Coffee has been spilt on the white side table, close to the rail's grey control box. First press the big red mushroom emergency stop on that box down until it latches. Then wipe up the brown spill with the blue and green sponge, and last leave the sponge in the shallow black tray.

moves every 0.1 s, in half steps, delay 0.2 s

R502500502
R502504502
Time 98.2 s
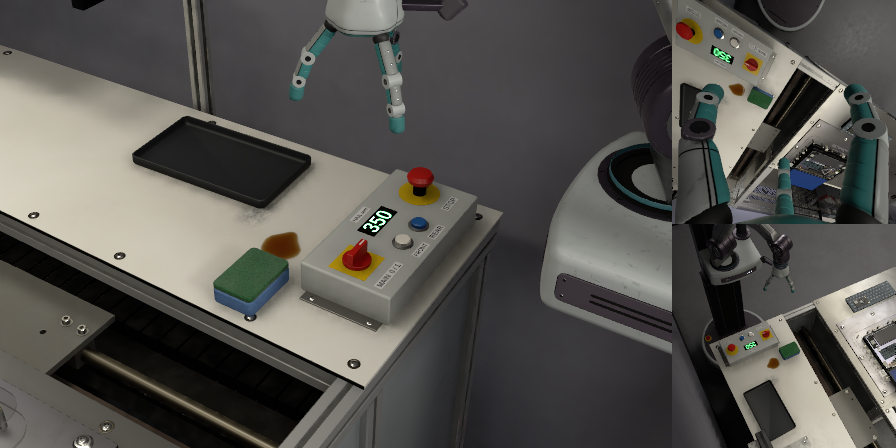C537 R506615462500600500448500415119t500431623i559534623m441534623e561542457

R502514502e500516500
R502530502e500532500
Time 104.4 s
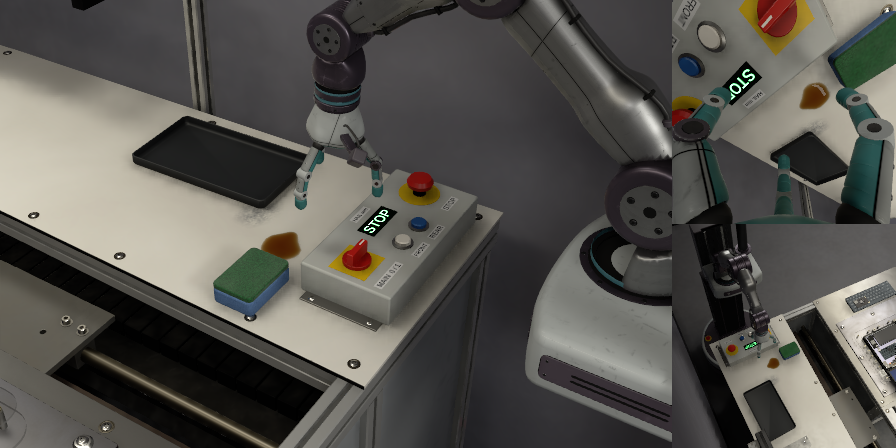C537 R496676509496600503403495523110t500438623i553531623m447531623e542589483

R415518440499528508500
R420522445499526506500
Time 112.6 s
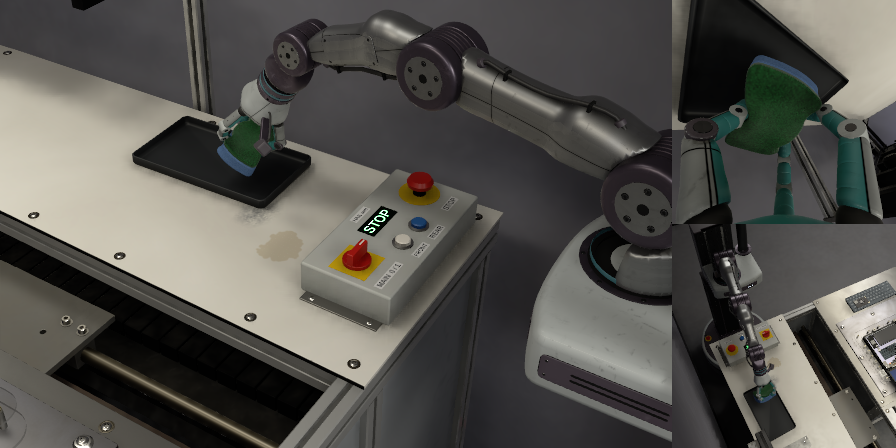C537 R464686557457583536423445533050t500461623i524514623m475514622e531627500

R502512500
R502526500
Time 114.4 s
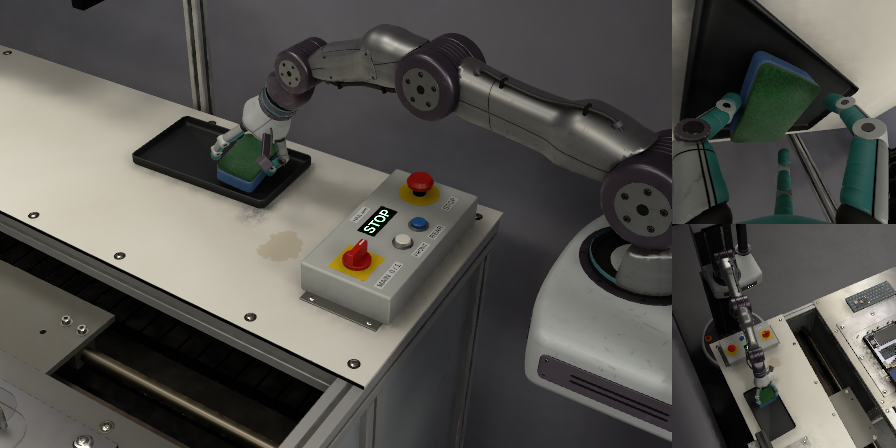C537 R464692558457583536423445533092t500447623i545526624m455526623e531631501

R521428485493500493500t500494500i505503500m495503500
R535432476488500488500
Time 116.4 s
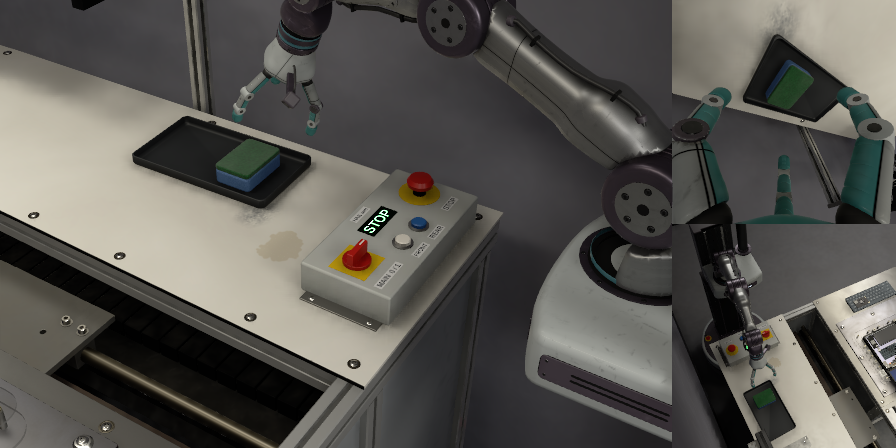C537 R477668546473594523415466541110t500438623i554531623m447531623e536608497

hold
hold
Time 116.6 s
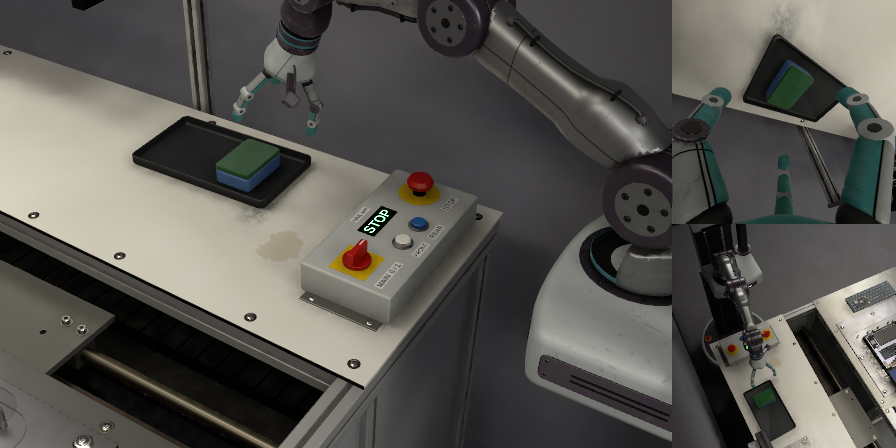C537 R477668546473594523415466541110t500438623i554531623m447531623e536608497

hold
hold
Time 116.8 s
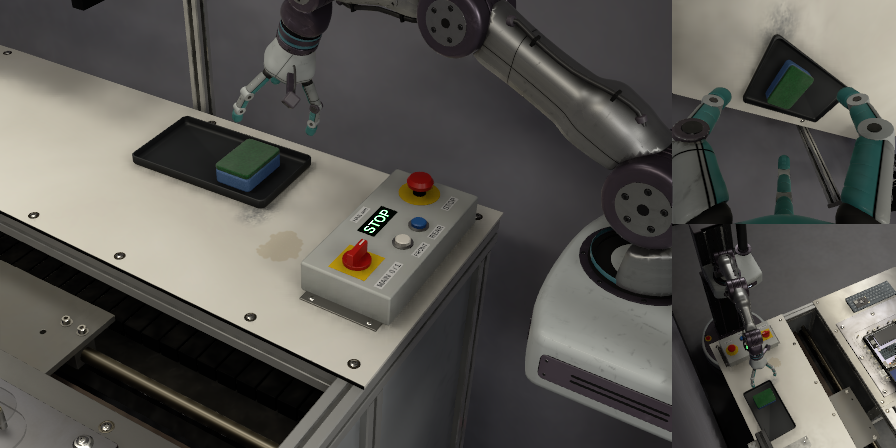C537 R477668546473594523415466541110t500438623i554531623m447531623e536608497

done
